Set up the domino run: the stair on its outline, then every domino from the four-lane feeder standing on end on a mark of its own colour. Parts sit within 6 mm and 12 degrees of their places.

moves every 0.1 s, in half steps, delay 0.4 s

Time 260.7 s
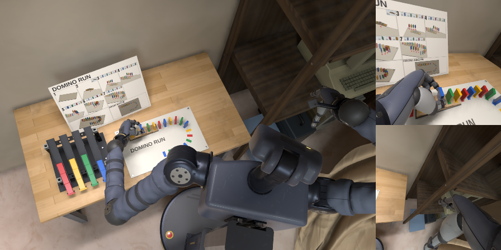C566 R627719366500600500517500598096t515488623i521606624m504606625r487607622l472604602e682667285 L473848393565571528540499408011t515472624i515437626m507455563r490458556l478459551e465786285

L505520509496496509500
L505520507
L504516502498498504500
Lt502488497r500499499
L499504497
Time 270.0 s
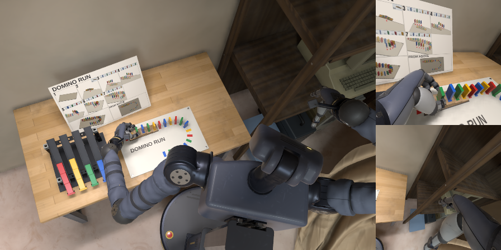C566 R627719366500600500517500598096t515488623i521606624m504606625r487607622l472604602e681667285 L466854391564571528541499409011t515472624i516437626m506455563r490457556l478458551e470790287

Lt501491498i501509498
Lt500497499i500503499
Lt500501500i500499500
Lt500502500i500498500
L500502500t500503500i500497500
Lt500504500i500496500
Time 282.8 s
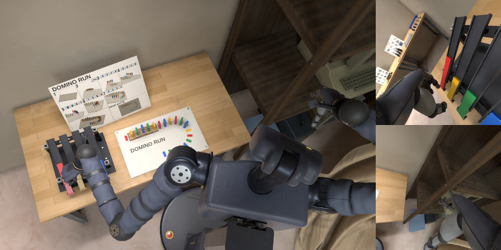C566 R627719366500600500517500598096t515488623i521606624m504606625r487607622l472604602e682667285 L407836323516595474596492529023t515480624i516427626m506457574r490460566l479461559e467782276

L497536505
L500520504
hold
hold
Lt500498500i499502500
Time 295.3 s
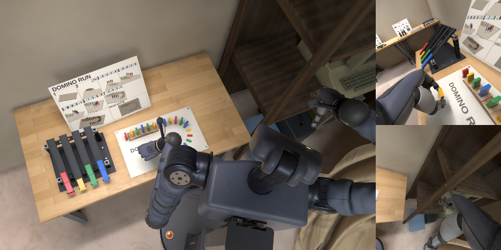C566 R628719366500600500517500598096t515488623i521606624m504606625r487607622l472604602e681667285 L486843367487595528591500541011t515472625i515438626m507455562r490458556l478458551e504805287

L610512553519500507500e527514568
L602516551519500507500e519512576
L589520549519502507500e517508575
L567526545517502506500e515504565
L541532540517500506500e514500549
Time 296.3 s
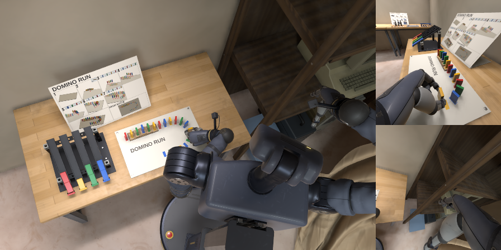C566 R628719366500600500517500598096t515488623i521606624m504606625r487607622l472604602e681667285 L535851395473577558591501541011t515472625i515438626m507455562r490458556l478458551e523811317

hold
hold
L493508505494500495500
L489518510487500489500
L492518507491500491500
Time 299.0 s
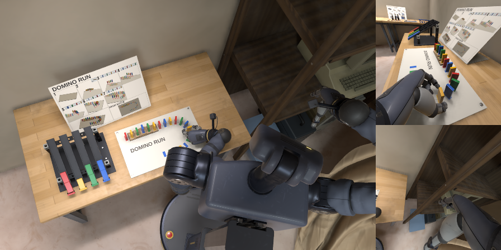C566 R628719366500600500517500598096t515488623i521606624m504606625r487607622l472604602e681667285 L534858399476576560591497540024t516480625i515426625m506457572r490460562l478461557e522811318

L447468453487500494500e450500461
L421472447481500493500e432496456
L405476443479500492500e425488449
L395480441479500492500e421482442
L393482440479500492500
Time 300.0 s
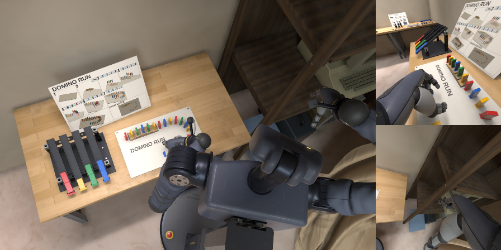C566 R627719366500600500517500598096t515488623i521606624m504606625r487607622l472604602e682667285 L504845375484589542591497540024t515480625i515426625m506457574r490460565l479461560e497806293

L390490443479500492500
L390492443479500492500e446450461
L390492443479500492500e446448465
L390492443479500492500e452450470
L390494443481500493500e457450473
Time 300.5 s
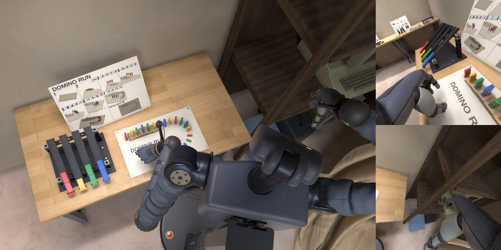C566 R628719366500600500517500598096t515488623i521606624m504606625r487607622l472604602e682667285 L475842358492597524591498541024t515480625i515426625m506457574r490460565l479461560e485795277

L390496443480500495500e460452481
L391498441478500494500e462456486
L391498441479500492500e463460493
L390500443479500492500
L391502446479500492500e480488510
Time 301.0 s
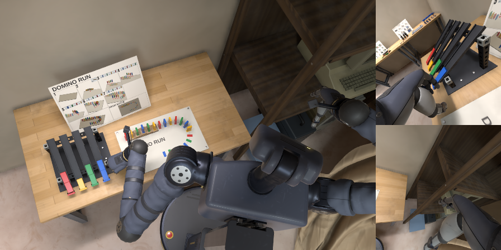C566 R627719366500600500517500598096t515488623i521606624m504606625r487607622l472604602e682667285 L445841342499600506591498541024t515480625i515426625m506457574r490460565l479461560e472781269

L392508444479500492500e481494517
L399514447479500492500e468488525
L412522458479500492500e461486535
L437532474485500495500
L466540493
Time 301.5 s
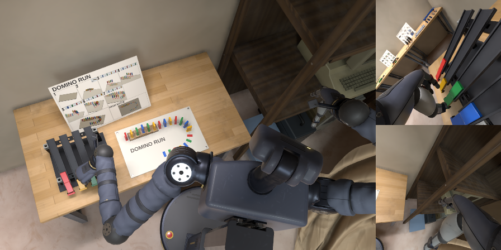C566 R627719366500600500517500598096t515488623i521606624m504606625r487607622l472604602e682667285 L415841326508599486591499541024t515480625i515426625m506457574r490460565l479461560e464775270

L487540505
L497528505
L501514503
L500506500499500502500
L500502500
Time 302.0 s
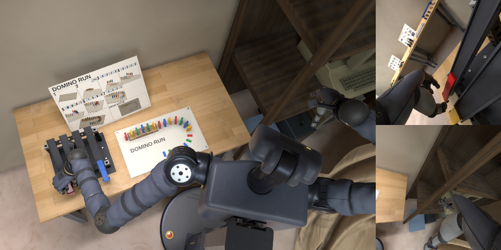C566 R627719366500600500517500598096t515488623i521606624m504606625r487607622l472604602e682667285 L397849318513596474591499541024t515480625i515426625m506457574r490460565l479461560e458775279

hold
hold
Lt500494499i500504500
hold
Lt500495500i500504500
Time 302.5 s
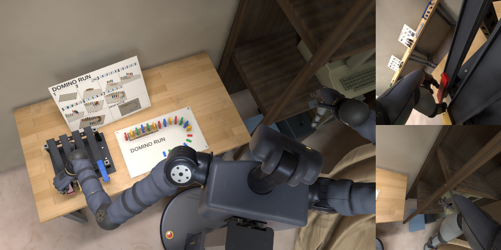C566 R627719366500600500517500598096t515488623i521606624m504606625r487607622l472604602e681667285 L397852318512596473591500541024t515480625i515426625m506457574r490460565l479461560e458776280

Lt500497500i500504500
Lt500497500i500504500
Lt500496500i500504500
Li500504500
Lt500496500i500504500
Lt500501500i499500500
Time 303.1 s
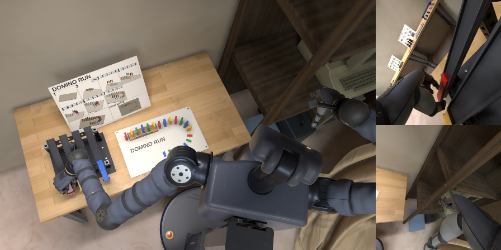C566 R627719366500600500517500598096t515488623i521606624m504606625r487607622l472604602e681667285 L397852318512596473591500541015t515474624i515431625m506457574r490460565l479461560e458776280

Lt500496499i500504499
Lt501492498i501508498m500500497r500500498l500500498
Lt501489497i502511497r500500497l501500497
L501496498m500500497
L502490496t501489497i501511497m500500497r500500497l501500497
L512482494504502500500m500500497r499500497
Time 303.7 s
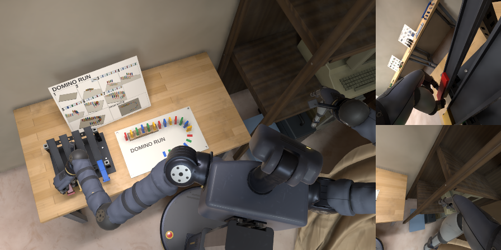C566 R627719366500600500517500598096t515488623i521606624m504606625r487607622l472604602e681667285 L397852318512596473591500541010t515471624i515435625m506457573r490460565l479461559e458776280

L523474493513504502500m500500497l500500498
L543470503518506504500m500500497r500500497l500500498e540502448
L565472518520506505500e556520452
L584480533520506505500m500500497r500499497l500499498
L600486546520506505500
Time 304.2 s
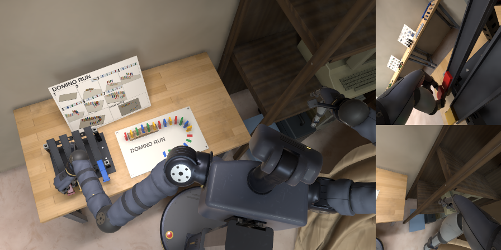C566 R627719366500600500517500598096t515488623i521606624m504606625r487607622l472604602e681667285 L399848318511597477592499539009t515470624i515436625m506457568r490460560l479461555e461774275

L612492554521508503500
L615496557521508503500m500499498r500499499l500499499e552524483
L615498557521506503500e549524490
L615498555521506503500e551528496
L616500558521506503500t500489497m500499499r499499499l500499499e540524499
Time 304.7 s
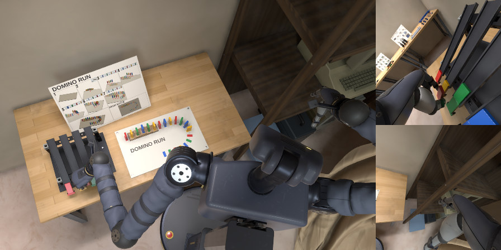C566 R627719366500600500517500598096t515488623i521606624m504606625r487607622l472604602e681667285 L423843328505600495594496533009t515470624i515436625m506457565r490459557l479460552e476780264

L614502559521506503500e531520504
L614504559521508503500e517516510
L615506557519508502500e503516517
L614508554519506502500e506524525
L615508557521506503500e508530535
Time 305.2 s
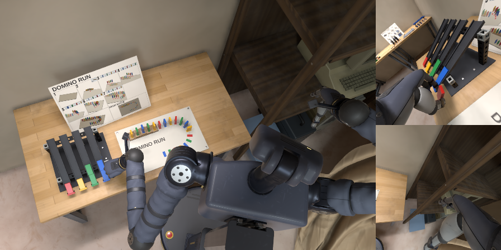C566 R628719366500600500517500598096t515488623i521606624m504606625r487607622l472604602e681667285 L454843344501599514596495526010t514470624i515436625m506455562r490458556l478458551e488787263

L615508557521508503500e516536541
L615510557520508505500e519540549
L615512557521506503500e522542557
L612512558521508503500e523540564
L612514558519508502500e540540561
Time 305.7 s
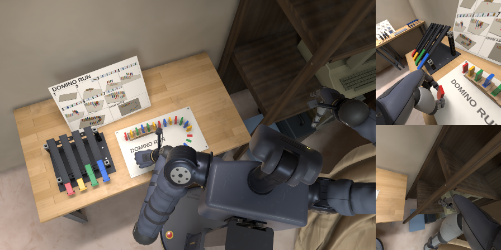C566 R627719366500600500517500598096t515488623i521606624m504606625r487607622l472604602e681667285 L486844360499595533598495519010t514470624i515436625m506455562r490458556l478458551e491794271

L612516558519508502500e559536557
L607518555521508503500e564530551
L593520551521506503500e556522545
L571520545521506503500
L553520538521508503500
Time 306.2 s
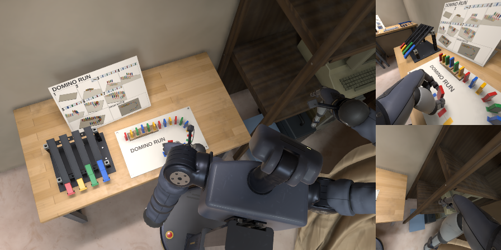C566 R627719366500600500517500598096t515488623i521606624m504606625r487607622l472604602e681667285 L517847377498587550599496512010t514470624i515436625m506455562r490458556l478458551e501805288

L535522530519508502500
L517520519519508502500
L505514509514506502500
L500506504508504502500
hold
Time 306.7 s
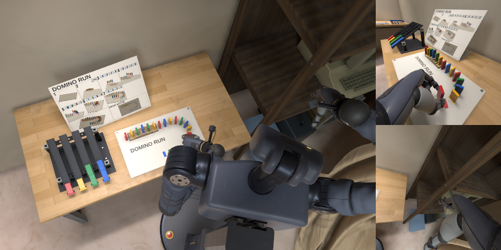C566 R628719366500600500517500598096t515488623i521606624m504606625r487607622l472604602e681667285 L535853389498576565600498505010t514470624i515436625m506455562r490458556l478458551e512809297

L500498500500500500500
hold
L499506502499498502500
L497516505498496504500
L498520508
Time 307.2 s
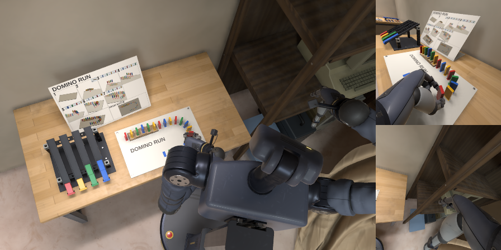C566 R627719366500600500517500598096t515488623i521606624m504606625r487607622l472604602e681667285 L536854390499571571600499502010t514470624i515436625m506455562r490458556l478458551e511809298

L500518504
L500512500
hold
hold
L500500500t502489497r500499500
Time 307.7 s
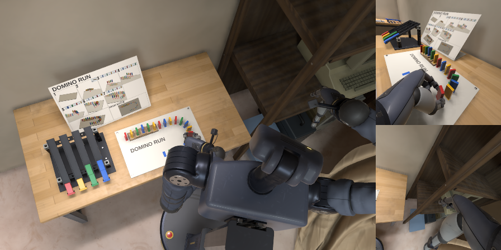C566 R628719366500600500517500598096t515488623i521606624m504606625r487607622l472604602e681667285 L536858392497571570600501504010t514470624i515436625m506455562r490458556l478458551e513810299

hold
Lt501495499i501506499
Lt499500500i500501500r500501500
Lt499502500i500499500
Lt500503500i500497500
Lt500503500i500496500
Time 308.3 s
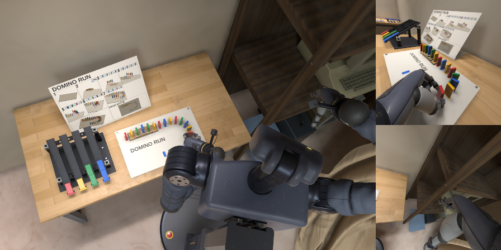C566 R628719366500600500517500598096t515488623i521606624m504606625r487607622l472604602e681667285 L536859392497571570600501504010t515470624i515435625m506455562r490457556l478458551e513810299

Lt501506500i500493500m500501503r500501502l500501501
Lt501506500i500495500m500501506r500501506l501503503
Lr500501505l501502505
Li500499500m500500506
Lm500500506r500500502
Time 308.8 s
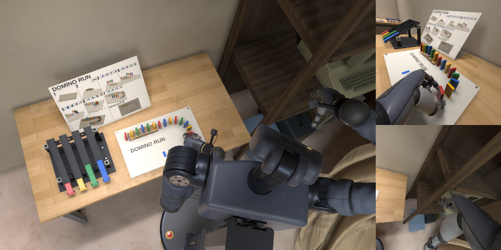C566 R628719366500600500517500598096t515488623i521606624m504606625r487607622l472604602e681667285 L536859392497571570600501504016t514474624i515431626m506455562r490458556l478458551e513810299

L500496496m500501505r500500502l500500502
L501490489r500500502
L497482479r500500502l500500502
L491472469m500500501r500500502
L472470458496498500500r500500502l501500502e470490466
